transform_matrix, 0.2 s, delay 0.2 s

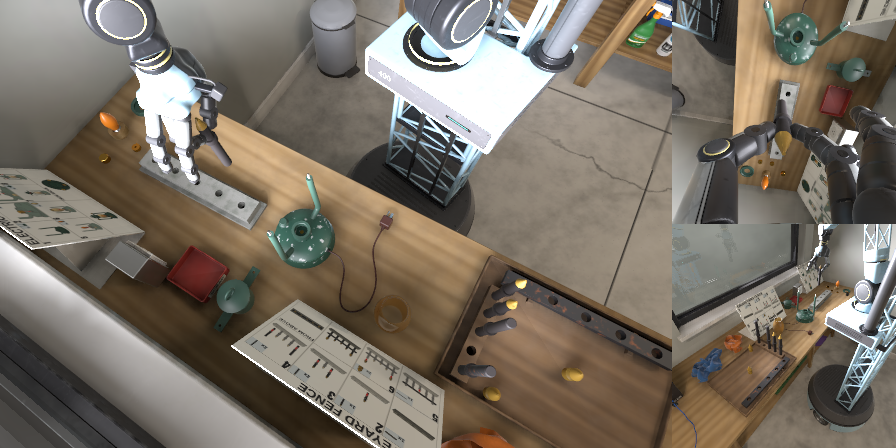R 566 -196 386, 0 0 -100, 94 35 0, 15, tips 0 -22 175, 30 95 176, 0 16 178, -30 95 176. Base. Camera 681 312 974, -22 -28 -93, -68 73 -6
matrix: -0.351 0.936 -0.003 0.566 0.936 0.351 -0.001 -0.196 0.000 -0.003 -1.000 0.386; gripper: 0.015; thumb: 0.000 -0.022 0.175; index: 0.030 0.095 0.176; middle: 0.000 0.016 0.178; ring: -0.030 0.095 0.176
base: 0.000 0.000 0.000

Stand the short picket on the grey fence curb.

matrix: -0.271 0.962 0.001 0.577 0.962 0.271 -0.002 -0.267 -0.002 0.000 -1.000 0.346; gripper: 0.000; thumb: 0.000 -0.005 0.168; middle: 0.000 -0.011 0.164
